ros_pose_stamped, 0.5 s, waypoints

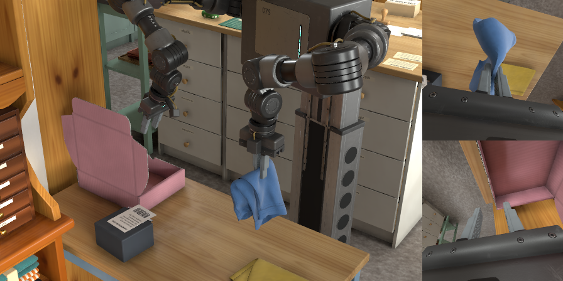R 429 -268 173, 8 -37 -93, 97 22 0, 40. L 404 217 222, 0 0 -100, -22 98 0, 8. Base. Camera 1425 1277 1109, -55 -68 -47, -78 63 0
right_pose: {position: {x: 0.4290, y: -0.2676, z: 0.1732}, orientation: {x: 0.612, y: 0.767, z: -0.119, w: 0.150}}
right_gripper: {position: 0.0404}
left_pose: {position: {x: 0.4035, y: 0.2174, z: 0.2216}, orientation: {x: -0.108, y: 0.994, z: 0.001, w: 0.001}}
left_gripper: {position: 0.0083}
base: {forward: 0.0000, left: 0.0000, turn_left: 0.000}

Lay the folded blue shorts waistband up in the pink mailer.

right_pose: {position: {x: 0.4288, y: -0.2674, z: 0.1734}, orientation: {x: 0.612, y: 0.767, z: -0.119, w: 0.150}}
left_pose: {position: {x: 0.3869, y: 0.2687, z: 0.2363}, orientation: {x: -0.108, y: 0.994, z: 0.002, w: 0.000}}
left_gripper: {position: 0.0050}
base: {forward: 0.0000, left: 0.0000, turn_left: -0.001}
